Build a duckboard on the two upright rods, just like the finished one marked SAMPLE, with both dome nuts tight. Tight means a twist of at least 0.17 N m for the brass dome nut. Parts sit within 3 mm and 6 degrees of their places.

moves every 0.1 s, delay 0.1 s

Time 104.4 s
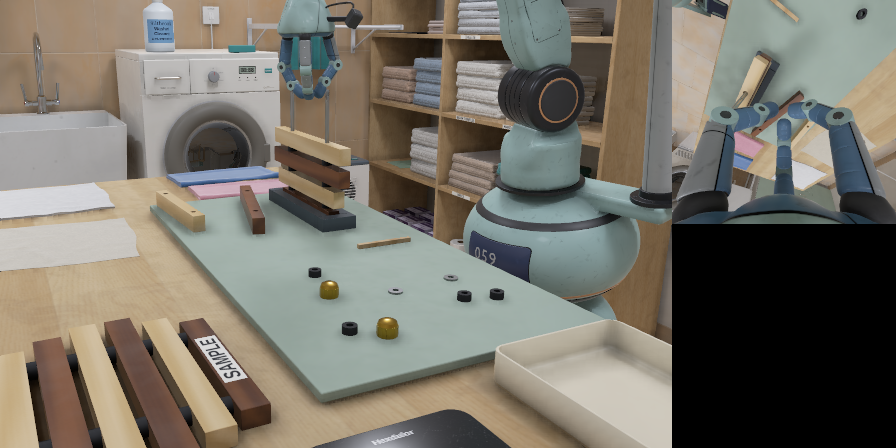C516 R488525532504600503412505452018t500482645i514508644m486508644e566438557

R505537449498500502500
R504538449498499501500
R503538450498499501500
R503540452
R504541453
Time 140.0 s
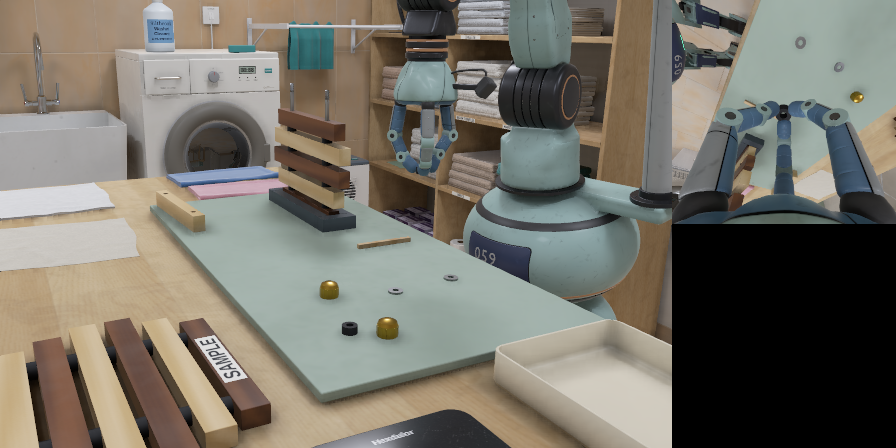C516 R530544501501600499413500451014t500485646i513507646m487508646e577436555

R470469547501500501500
R471471547
R471471548
R470471549
R469472550
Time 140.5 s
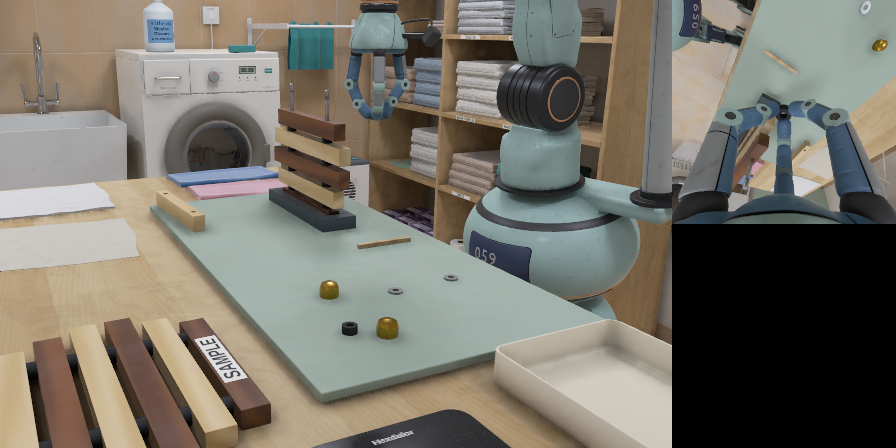C516 R514527526500600499413499451014t500485646i513507646m487508646e586433564

R468474550
R469478547
R471483542
R477493532
R485502521
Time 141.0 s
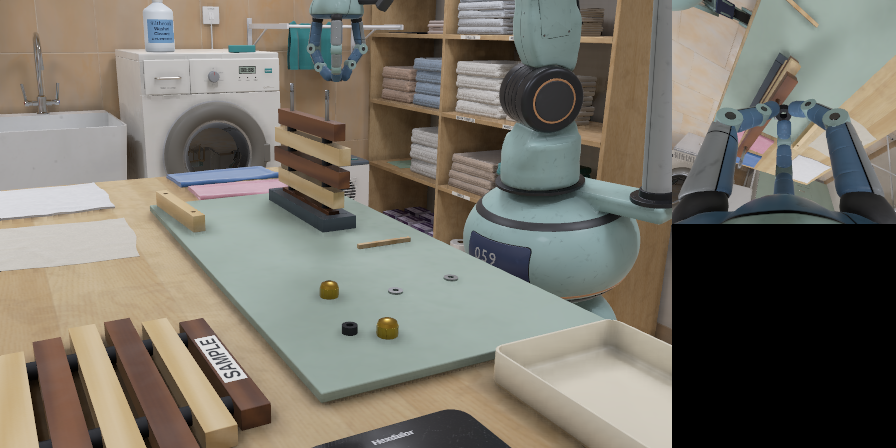C516 R498516551500600499413499451014t500485646i513507646m487508646e583434562

R493508510
R498509503
R500506500
R500502500
hold
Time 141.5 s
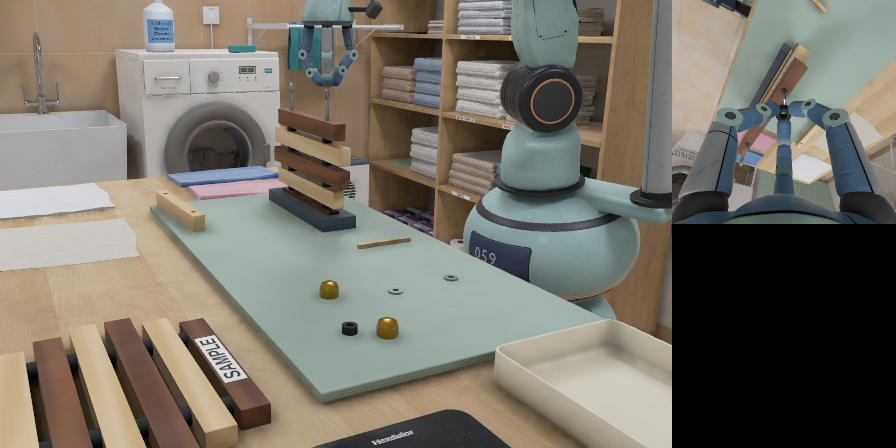C516 R495519555500600500413500451014t500485646i513507646m487508646e579434562

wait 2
R499501499
R499503498
R500505498
R500507499
R500507500
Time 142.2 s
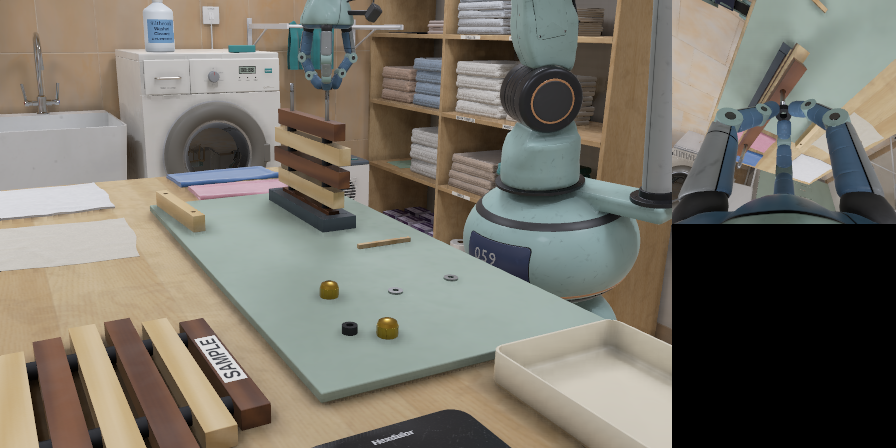C516 R495520554500600500413500451014t500485646i513507646m487508646e579434562

R500506500
hold
R500501500
hold
hold
R500511500
